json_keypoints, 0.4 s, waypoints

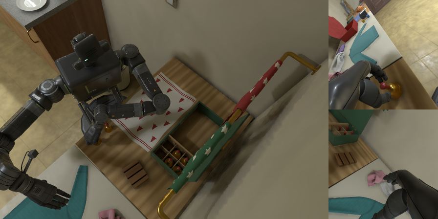R 520 -381 1062, 0 0 -100, 85 52 0, 96, tips 15 -12 123, 21 106 124, 4 106 125, -13 107 122, -28 104 102. L 303 -162 834, -2 4 -100, -33 94 4, 28, tips 15 -25 124, 24 -68 126, 6 -68 126, -10 -40 66, -22 -39 59. Base. Camera 785 -97 2052, -32 28 -91, 54 84 7
{"right": {"points": [519.9, -381.1, 1182.3, 470.3, -411.2, 1062.3, 569.4, -351.0, 1062.3], "thumb": [15.0, -12.0, 123.1], "index": [21.1, 105.7, 124.2], "middle": [4.0, 106.3, 125.3], "ring": [-12.5, 106.8, 121.6], "little": [-28.2, 104.4, 102.2]}, "left": {"points": [304.7, -167.4, 953.9, 295.0, -139.6, 835.1, 310.8, -185.4, 833.0], "thumb": [14.8, -24.7, 124.4], "index": [23.6, -67.8, 125.8], "middle": [6.0, -68.5, 125.5], "ring": [-9.8, -40.4, 65.9], "little": [-21.5, -38.8, 59.5]}, "base": [0.0, 0.0, 0.000]}

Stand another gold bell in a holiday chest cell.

{"right": {"points": [519.5, -381.2, 1182.4, 470.1, -411.2, 1062.3, 569.2, -350.9, 1062.5], "thumb": [14.9, -11.9, 123.1], "index": [21.1, 105.6, 124.3], "middle": [3.9, 106.2, 125.3], "ring": [-12.6, 106.7, 121.6], "little": [-28.2, 104.3, 102.2]}, "left": {"points": [302.6, -167.8, 955.0, 294.8, -145.6, 836.0, 306.7, -180.1, 834.4], "thumb": [15.1, -29.9, 124.1], "index": [23.6, -61.2, 125.3], "middle": [6.0, -61.6, 125.2], "ring": [-9.8, -40.4, 66.8], "little": [-21.4, -38.8, 59.5]}}
